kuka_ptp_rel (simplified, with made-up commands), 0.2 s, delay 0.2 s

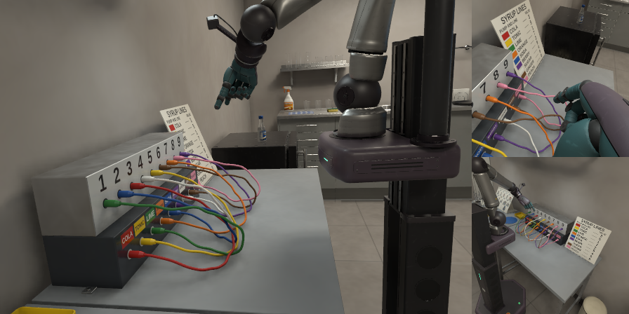R joints 45 -12 66 125 140 -63 -31, 404 2 361, 49 -7 -87, -13 -99 1, 72, tips 15 -12 123, 16 106 124, 6 44 74, -10 40 66, -22 39 59. Torso joints 806. Base. Camera 313 925 416, 7 -97 -21, -100 -6 -7

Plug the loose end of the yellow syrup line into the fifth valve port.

END
